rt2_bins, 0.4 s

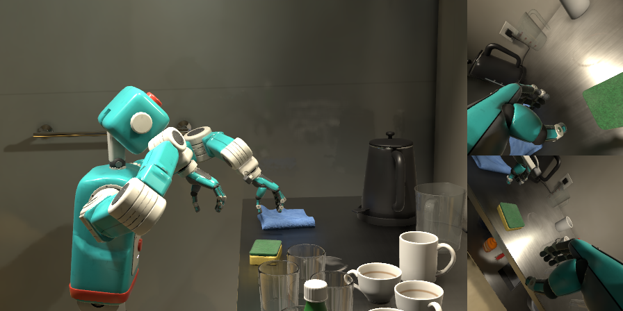R 269 -121 170, -1 0 -100, 98 18 -1, 31, tips 10 10 82, 13 51 83, 3 51 83, -8 52 80, -18 53 72. L 406 90 99, -1 -5 -100, -98 -21 2, 38, tips 10 -7 82, 14 -55 82, 2 -55 82, -8 -55 80, -18 -57 72. Camera 377 -1461 564, -4 98 -21, 100 3 -3

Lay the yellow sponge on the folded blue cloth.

0 128 127 128 128 128 128 129 128 128 128 128 128 128 128 128 128 128 128 128 128 128 128 119 71 122 137 125 58 103 128 128 128 128 128 128 128 128 128 128 128 128 128 128 128
